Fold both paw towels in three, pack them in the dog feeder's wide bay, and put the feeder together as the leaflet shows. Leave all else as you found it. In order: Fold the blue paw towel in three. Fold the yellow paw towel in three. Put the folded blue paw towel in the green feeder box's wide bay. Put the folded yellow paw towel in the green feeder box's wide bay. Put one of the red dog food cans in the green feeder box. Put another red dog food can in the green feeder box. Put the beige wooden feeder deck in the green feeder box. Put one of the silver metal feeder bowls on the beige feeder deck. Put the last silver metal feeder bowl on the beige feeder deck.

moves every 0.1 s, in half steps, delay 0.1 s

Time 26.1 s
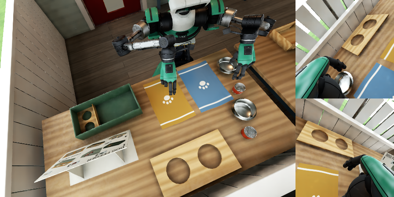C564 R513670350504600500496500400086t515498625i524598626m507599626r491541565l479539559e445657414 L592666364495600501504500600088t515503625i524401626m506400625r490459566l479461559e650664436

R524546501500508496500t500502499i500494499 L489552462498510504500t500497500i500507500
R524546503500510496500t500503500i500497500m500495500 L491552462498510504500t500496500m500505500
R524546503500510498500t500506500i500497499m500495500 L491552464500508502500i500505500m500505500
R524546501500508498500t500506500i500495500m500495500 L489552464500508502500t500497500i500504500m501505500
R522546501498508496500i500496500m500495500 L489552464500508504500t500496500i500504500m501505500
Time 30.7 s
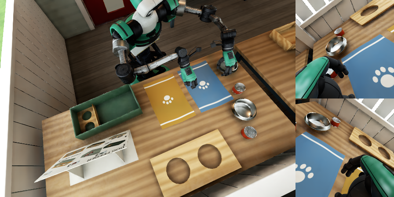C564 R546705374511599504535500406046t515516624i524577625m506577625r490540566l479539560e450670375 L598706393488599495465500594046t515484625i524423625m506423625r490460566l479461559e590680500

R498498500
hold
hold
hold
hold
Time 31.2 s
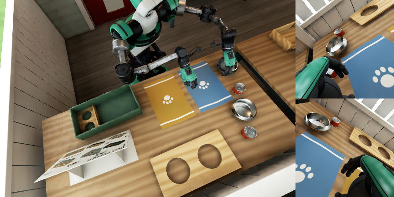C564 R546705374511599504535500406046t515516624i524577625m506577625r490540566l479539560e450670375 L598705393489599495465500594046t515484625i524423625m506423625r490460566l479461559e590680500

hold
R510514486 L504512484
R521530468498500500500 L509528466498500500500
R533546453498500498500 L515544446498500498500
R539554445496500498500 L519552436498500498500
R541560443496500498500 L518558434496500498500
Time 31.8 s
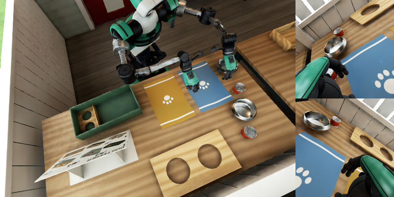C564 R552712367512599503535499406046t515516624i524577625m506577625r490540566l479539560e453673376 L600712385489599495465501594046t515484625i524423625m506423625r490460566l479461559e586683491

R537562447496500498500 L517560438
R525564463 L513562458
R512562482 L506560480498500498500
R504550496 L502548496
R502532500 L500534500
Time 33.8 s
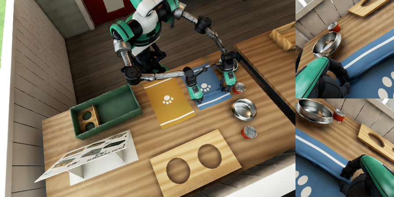C564 R559730357513599502536497407006t516540621i523560624m506561622r490541559l479540553e458680377 L603729373490599492465504594005t516460621i523440624m506440622r490460560l479460554e580688482

Rt499490503i500505502m500505503l500500502 Lt499510502i500496501m500495502r500500502l501501502
Rt499488503i500506501m500506503r500500506l500499505 Lt499512502i500494501m500493502r500499505l500501506
Rt499489503m500507503 Lt499512502i500495501m500493502
Rt499489502m500506502r500500504l500500504 Lt499511502m500494502r500499503l500500503
Rt499495501i500498500m500502501r500500502 Lt500505502i500501501m500499502r500500502
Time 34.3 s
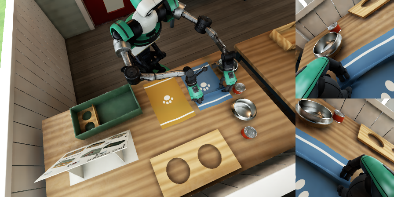C564 R559729357513599501535497407020t515531624i523567625m506565624r490540565l478539558e458680377 L603729374490599492465504594021t515470623i523434625m506434624r490459564l478461559e580688482

Rt500502500i500499500m500499500 Lt500498500i500501500m500500501
Rt500508498i500497499m500496499r500500498l501500498 Lt501488498i500505499m500505499r500500499l500499498
Rt501514496i500495498m500494498r500500497 Lt502479493i499509497m500509496r500500497l501500497
Rt501517495i499493498m500493498 Lt502480493i499509497m500510496l501499497
Rt502517494i499492498m499493498r500500497l501500497 L502506500500500500500t502485494i499508498m500508498r500500497l501499498
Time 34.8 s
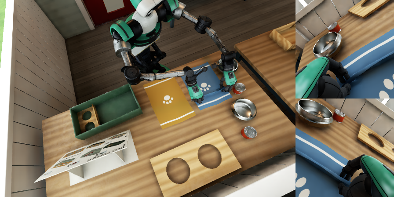C564 R559730357513599502535497407003t516542621i523561623m506560622r490540563l479539557e458680377 L603730373490599493465504594000t517454619i523441623m506441622r490459563l479461557e580688482

R498504502498502500500t501512495i499493498m499494498r500500497 L500502502498500500500r500500497l501499498
R498504502496502500500t501510496m500494499 L500502502498500500500t501490496i499506498m500505499l500500498
R498504500496500500500i499493498r500500497l500500498 L502504502498500500500t501489496i499507498m500505499r500500497l500500498
Rt501510496i499492498m500494499l500500498 L502504502496500498500i499508497m499506498l500500498
R500504500498500498500m499494498r500501497l500500498 Lt501488495r500499497l500499498
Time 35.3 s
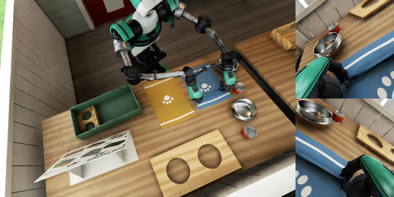C564 R559730357513599499535494407000t517546620i523560624m506557622r490540559l479540554e458680377 L603729374491599490465506594000t517453620i523441624m506443623r490459559l479460553e581689484

R500504500498500498500t501511496i499491498m499493498l500501498 L502504502498500500500t501488495i499510497m499507498l500499498
R498504502498500500500t501512495i499491497 L502504502498500500500
R498502502498500500500i499491497r499501499 L502502500r500499499l500499499e504494506
R498500500t501513494i499490497m500492497l500501499 L502500500t501487494m500507497
R500498498r499501499 L502496502r499499499
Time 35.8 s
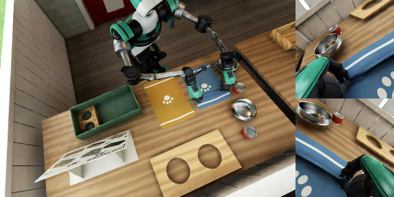C564 R559730357514599497535492407000t517547620i523559624m506557623r490541557l479541552e457680377 L603729373491599488465508593000t517454620i524442624m505444623r490458557l478458551e582689485

R500494500r500501499l500501499 L500494502t501486494i498510496r499499499
Rt501514494m500492497 Lm500507497
Rt500508497i498494498m500495498r500501499
Rt499502500i499497499m500498500r500501499
Li498511496
hold
Ri499496499m500497499
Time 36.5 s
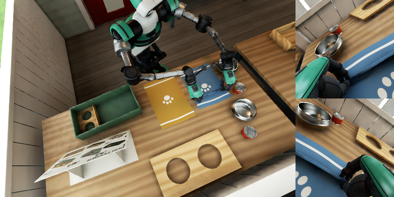C564 R559729357514599497535492407000t517545622i523558625m506556624r490543556l478542551e457680377 L603728374491599488465508593000t517453621i523441625m506445623r490457556l478458551e582688485

Lt501486493
Li498512496
Rt499504499 L502502500
hold
Ri500495499 L500500502t501485493m500508496
hold
R498486504502500500500i499495498m500496498 L498486506502500500500
R494464512508500502500t499505498i499495498 L496464512508500502500
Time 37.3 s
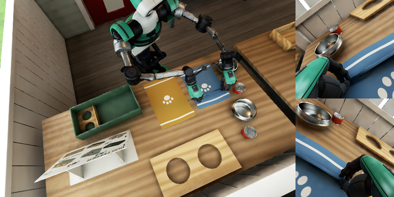C564 R559728357514599497535493407000t517545622i524558625m506556625r490543556l478542551e457679377 L603728374491599489465507593000t517453621i524442625m507445623r490457556l478458551e582688485

R489442526508500504500 L491442526508500502500
R483432542 L483432542506500502500
R477434557498500500500 L479436560500500500500
R472446571492500498500t499506498i499494498 L474446571492500498500
R470460579488500496500t499509497i498493498m499494498 L470462581488500496500
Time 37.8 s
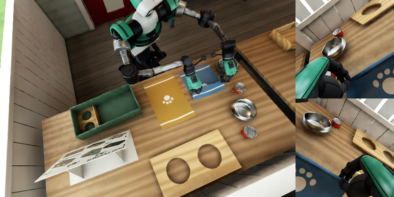C564 R554713370514599498535493407000t517545622i524558625m507556625r490543556l478542551e454673376 L599712386491599490465507593000t517453621i524442625m507445623r490457556l478458551e588684497

R468472585486500496500t500511496i498492497m499493497 L468474587486500496500e526504607
R466488587486502496500t500513494i498490496m499492496 L466486589484500496500e517502612
R468500589484500496500t501516493i498489496m499490495 L466502589484502496500e507502614
R468512587482500494500t501518491i498487495m499489494e520490506 L466514589484502496500
R468524585482500494500e530470509 L468526587484500496500
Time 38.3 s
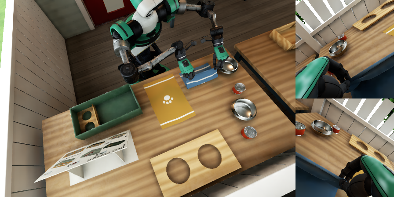C564 R545710392520597483534477409000t517546622i524558625m506555625r490543556l478542551e456671376 L590710409497597475466523591000t517453621i524442625m507445623r490457556l478458551e592685527

R470538579484500496500t500515493i498489496m500491495e542458515 L470538579482500496500
R474554567484500496500t500512495i498491497m500493497e554466521 L474554567482502496500
R483556550482500494500t499510496i498492497m500494497e555474523 L481556552482502496500
R487556534484500496500t499508497i498493498m500495498e551486523 L485558536486502496500
R492538520490500498500t499506498i498494498m500496498r500500501e538488519 L490540520490500496500t500490496i498509497m499506498
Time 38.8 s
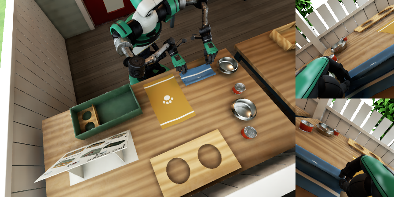C564 R540723407526591468532461414000t518546622i524558625m506555625r490543556l478542551e469663381 L585722424502592460468539586000t517453621i524442625m507445623r490457556l478458551e586683549

R496518508t498500500i499496499m500498499r500500503l501498502e522486514 L494520510t499493497i499508497m499504498
R498506504t498491501i499500499m500503500r500498508l501497505e510484508 Lt499495498i499507498m499504499
Rt497489502i500502500m500505501r500498505l501498508e506482506 L498498502t499501501i499504499m500501500r500501502l500500502
R498500504t498487502i500504500m500507501r500499503l500499506e506484506 L498500504t498511502i500498500m500495501r500502507l501503505
Ri500505501r500500502e506484506 Lt498514502i500496500m500493501r500502506l501502505
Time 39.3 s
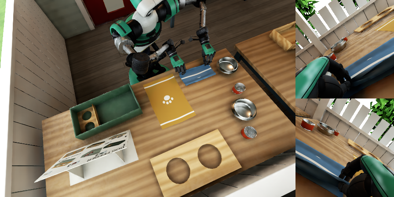C564 R539725409526591467532459414009t515535624i524559625m506559625r490541562l479539558e472659384 L584725426503591458468540586000t517456622i523442625m506444624r490459558l478459553e585683551

Rt500494500i500505500m500505500l500500502e506482508 L498498504t498514502i500494500m500492501l500501503
R498500504i500504500m500504500r500500502e508484508 Lt499510502i500494501m500494501r500500502l500500502
Rt500497500i500503500m500504500r500500502e508480510 L498498502t500506500m500496500r500500502l500500502
R498500504t500496500i500504500m500504500 L500500502t500504500i500496500m500496500
R496496512r500500502e512478514 L496498514t500503500r500500502l500500502
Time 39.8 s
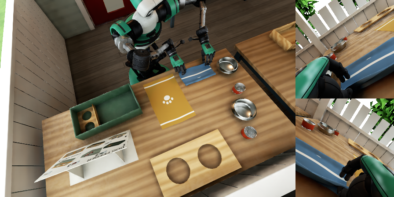C564 R539725409526591467532459414022t515528624i524565625m506566626r490541565l479539560e474655386 L584724426503591458468541586022t515472624i524435626m506435625r490459564l478460558e585683552

R487498532i500502500e524482521 L487498532r500500502
R485478538504500502500e514470518 L485478538504500502500i500499500m500499500l501500501
R487448528514500506500e482448504 L489448528514500506500
R494434492520498508500t500498500i500502500m500502500 L498434494520500508500t500502500i500498500m500498500
R501450444522496509500 L505450452522498509500
